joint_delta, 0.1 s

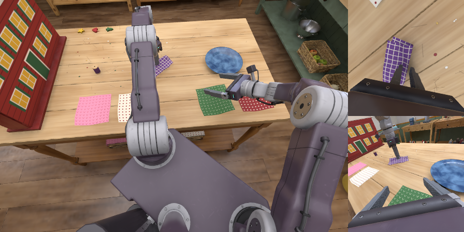R joints -22 54 89 86 51 45, 468 194 93, 3 85 -53, 100 -3 0, 110. L joints 46 68 45 4 66 -52, 441 554 20, 6 -3 -100, 8 100 -3, 24. Torso joints 607. Camera -10 42 698, 34 28 -90, 64 -77 0

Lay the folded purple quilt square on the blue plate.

R500500501500500499500 L502490487489510501506
